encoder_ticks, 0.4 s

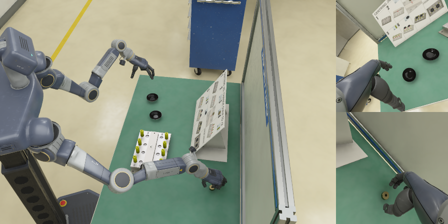R joints 29 65 -71 32 49 -42 19, 718 -343 45, 0 0 -100, 98 -20 0, 52, tips 15 13 124, 24 80 125, 6 80 125, -10 41 66, -22 39 60. L joints 26 45 7 72 23 -91 -46, 580 390 151, 0 0 -100, -94 33 0, 96, tips 15 12 123, 23 -106 124, 6 -106 125, -10 -40 66, -21 -39 60. Torso joints 669. Base. Camera 292 -1068 1394, 20 66 -72, 95 -31 -2
2383,2785,1242,2413,2606,1567,2264,52,15,13,124,24,80,125,6,80,125,-10,41,66,-22,39,60,2343,2555,2133,2862,2308,1013,1522,96,15,12,123,23,-106,124,6,-106,125,-10,-40,66,-21,-39,60,669,0,0,2048

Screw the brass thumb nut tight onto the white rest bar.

2376,2778,1244,2399,2605,1580,2261,46,15,18,124,24,75,125,6,75,125,-10,41,66,-21,39,59,2343,2555,2133,2862,2308,1013,1522,96,15,12,123,23,-106,124,6,-106,125,-10,-40,66,-21,-39,61,669,0,0,2048
